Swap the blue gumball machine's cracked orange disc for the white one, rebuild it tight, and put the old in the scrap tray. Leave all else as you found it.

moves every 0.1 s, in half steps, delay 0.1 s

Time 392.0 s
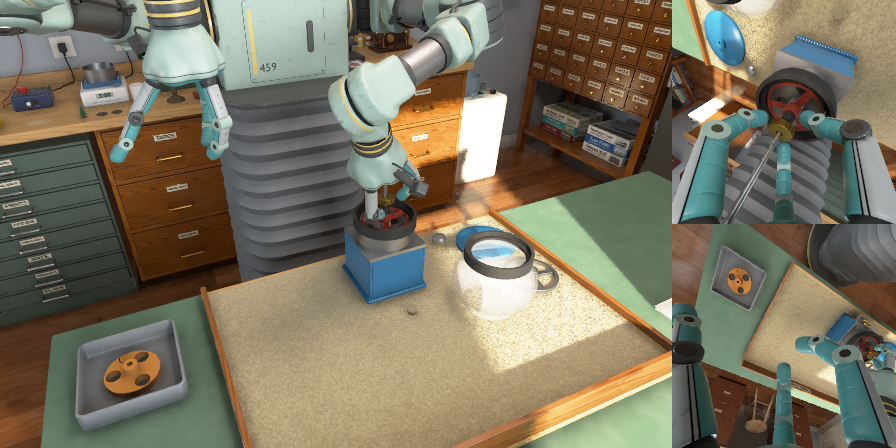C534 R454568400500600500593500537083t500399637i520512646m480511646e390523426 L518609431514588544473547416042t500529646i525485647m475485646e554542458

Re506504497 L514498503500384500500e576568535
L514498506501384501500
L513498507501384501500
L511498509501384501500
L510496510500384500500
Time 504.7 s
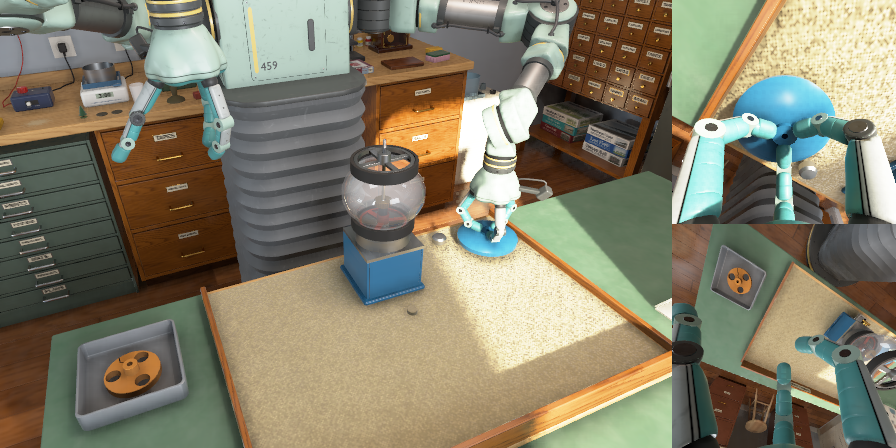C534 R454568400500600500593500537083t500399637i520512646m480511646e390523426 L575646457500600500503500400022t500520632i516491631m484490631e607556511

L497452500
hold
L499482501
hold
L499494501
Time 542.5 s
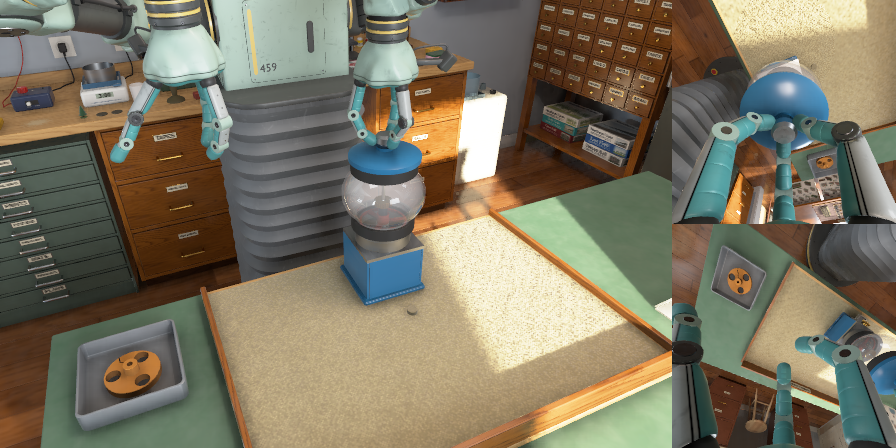C534 R454568400500600500593500537083t500399637i520512646m480511646e390523426 L518581432500600500542500409023t500520646i517490646m484490645e573519475

L501496501499646501500
L500496500500646500500
L500496500500646500500
L500496500500646500500
L500496500499646501500
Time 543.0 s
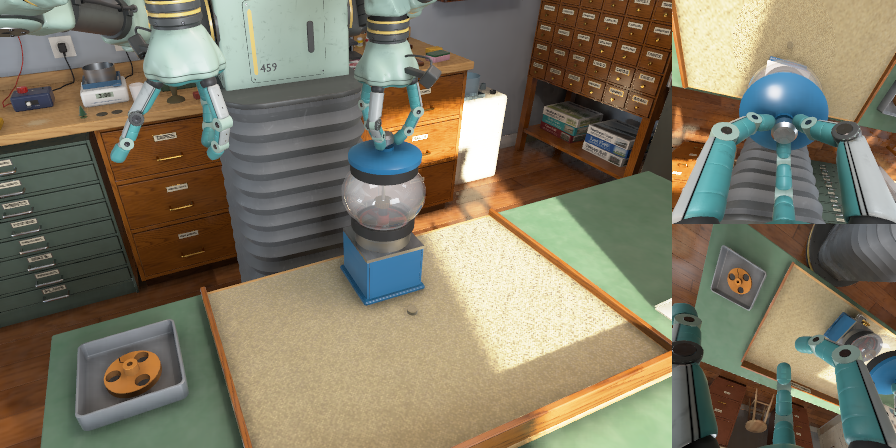C534 R454568400500600500593500537083t500399637i520512646m480511646e390523426 L518581432500600501449500414023t500520646i517490646m484490646e573516476

L499496501499646501500
L499496501499646501500
L499496501499646499500
L499496501499646499500
Rt500499499 L499496501499646499500i485513490
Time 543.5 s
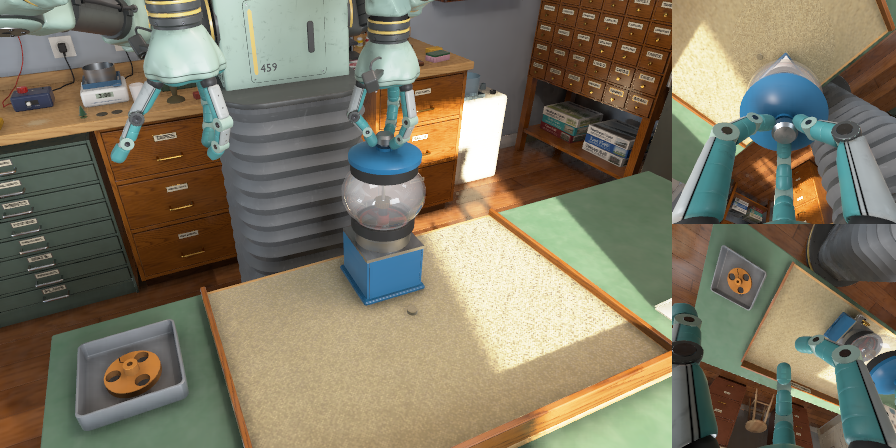C534 R454568400500600500593500537083t500399637i520512646m480511646e390523426 L518581432500600500400500493023t500520646i516490646m483491646e572514476

L500498503500646500500
L500498503500646500500
L499496504500646500500
L499496504500638500500
L499496504500604500500
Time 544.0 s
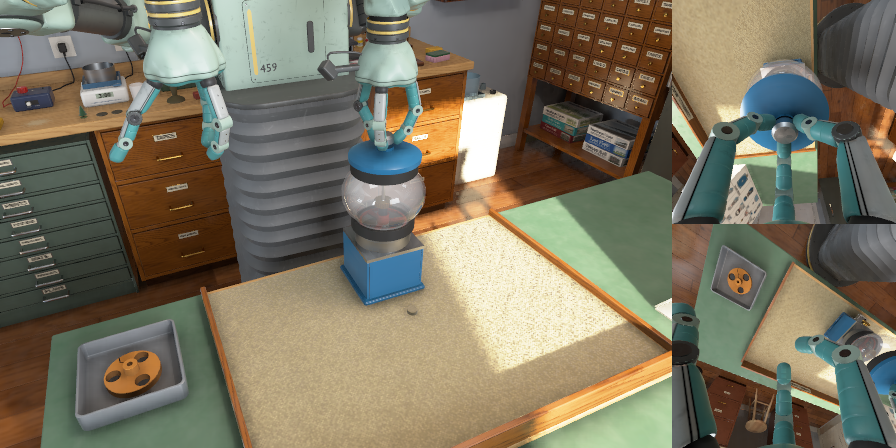C534 R454568400500600500593500537083t500398636i520512646m480511646e390523426 L518581432500600500438500578023t500520646i517490646m483491646e571513477

hold
Lt500489495i487511492m513508493
Lt500491496i490509494m510507494
hold
hold
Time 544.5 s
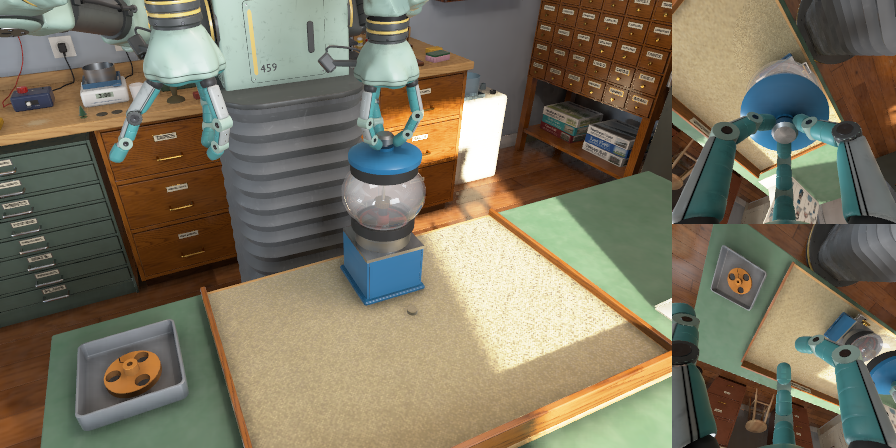C534 R454568400500600500593500537083t500398636i520512646m480511646e390523426 L518581432500600500469500595024t500520646i517490646m483491645e571512477

L501496504t500493497i492507496m508505496
L501494504500492500500t500498499i497502499m503502499
L501494504500456500500t500501500i501500500m499500500
L500494503500414500500t500502500i502499500m498499500
L500494503500378500500t500503500i502499500m497499500
L500496503499362501500
L501498501499356501500t500501500i501499500
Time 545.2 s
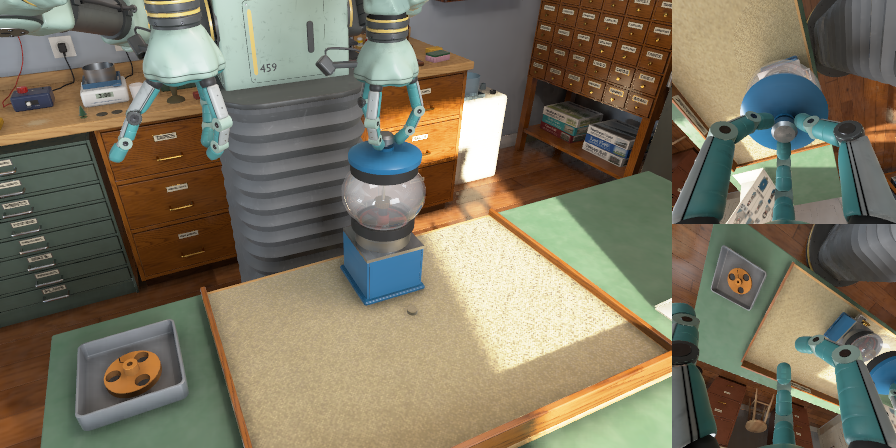C534 R454568400500600500593500537083t500398636i520512646m480511646e390523426 L518580432500600500439500580029t500523646i519489646m481489646e571512477

L501498501500356500500i502499500
L501498501500354500500t500501500i502499500m499499500
L500498503500354500500i502499500m498499500
L500498503500354500500
L501498504500354500500
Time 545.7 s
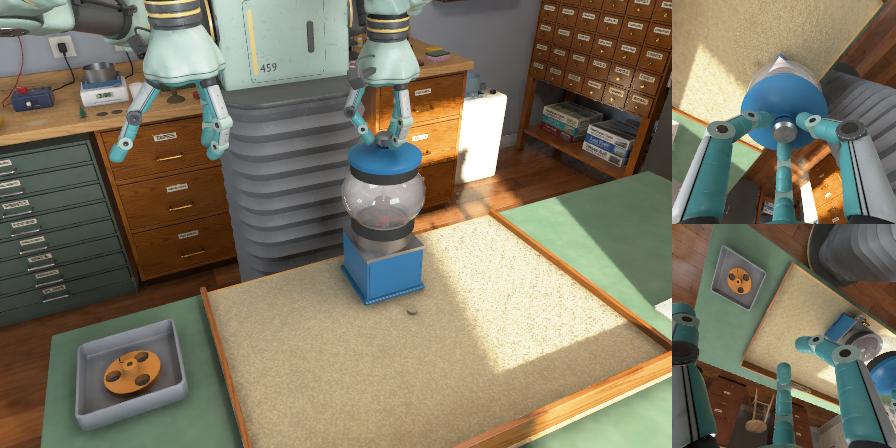C534 R454568400500600500593500537083t500398636i520512646m480511646e390523426 L518580432500600500400500496033t500525646i521488647m479488646e572514476

L501498504500354500500
L501498504500354500500
L500498503500354500500
L500498503500354500500
L500498503500354500500t500501500
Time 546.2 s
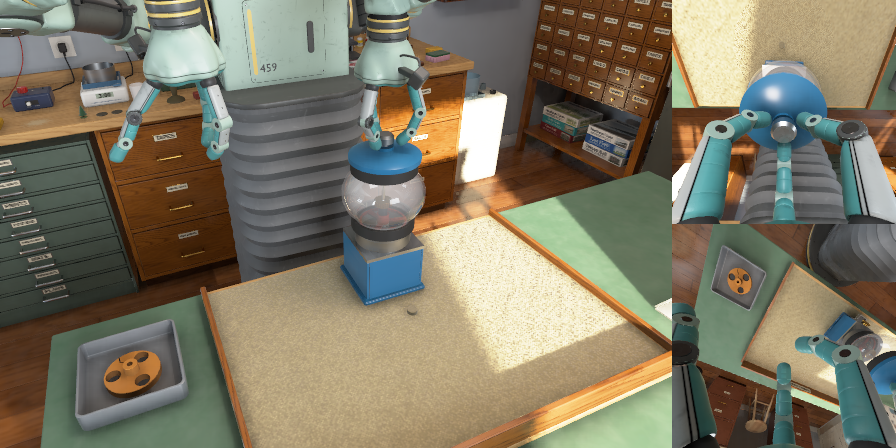C534 R454568400500600500593500537083t500398636i520512646m480511646e390523426 L518580432500600500447500415035t500525646i522487647m478488646e573516476

L500498503500354500500
L500498503500354500500
L501498504500354500500
L501498504500354500500
L500498503500354500500
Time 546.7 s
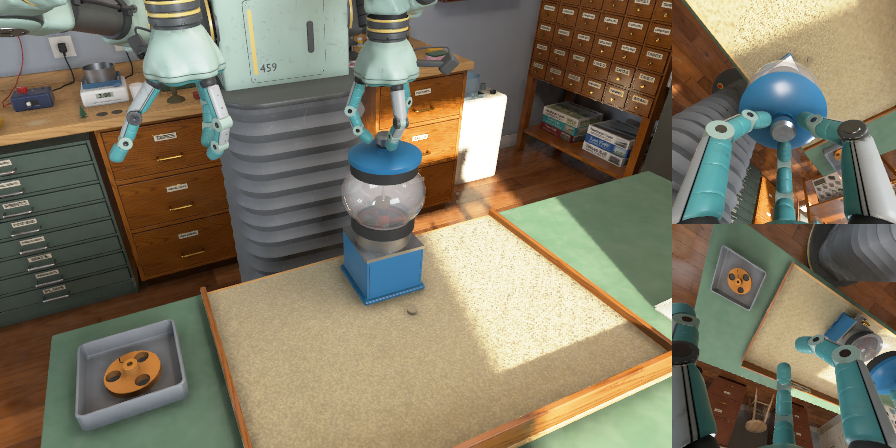C534 R454568400500600500593500537083t500398636i520512646m480511646e390523426 L517580431500600500540500408035t500526646i522487647m478488646e573518475

L500498503500354500500
L501498501500354500500
L500496503500354500500
L501496501500354500500
L501498504500354500500
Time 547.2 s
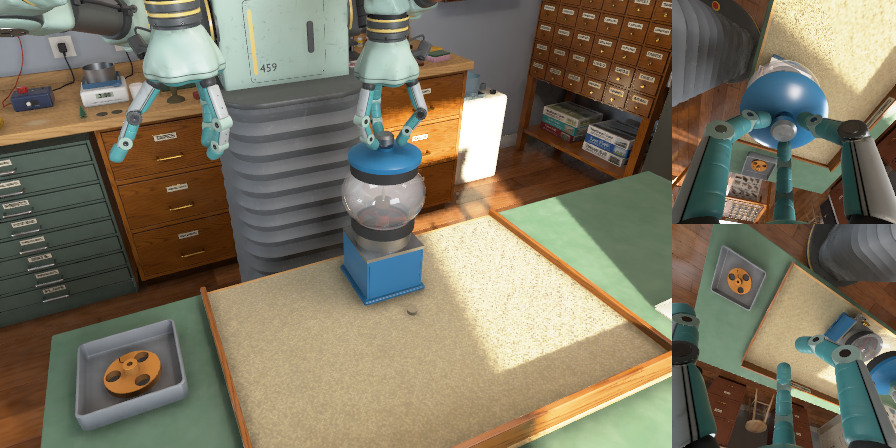C534 R454568400500600500593500537083t500398636i520512646m480511646e390523426 L518580431500600500598500481035t500526646i522487647m478488646e574521474

L501498504500354500500
L501498504500354500500
L503498503500362500500
L503496503500398500500
L501498501500440500500
